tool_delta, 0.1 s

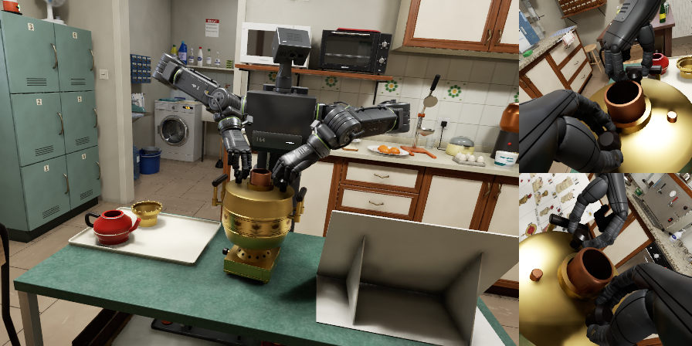R -31 254 831, 0 100 0, 49 0 -87, 22, tips 13 21 104, 20 54 105, 6 56 106, -8 34 55, -18 33 50. L 85 254 798, -17 93 33, 88 0 47, 20, tips 12 -23 104, 20 -54 105, 5 -57 105, -9 -36 47, -18 -36 43. Base. Camera 532, 2 29 96, 100 -8 0

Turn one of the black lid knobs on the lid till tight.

R500500500500500560484t501515496i499493498m499494497r500500497l501500498 L500500500500500500485t501486496i499505498m500507498r500500500l500500500
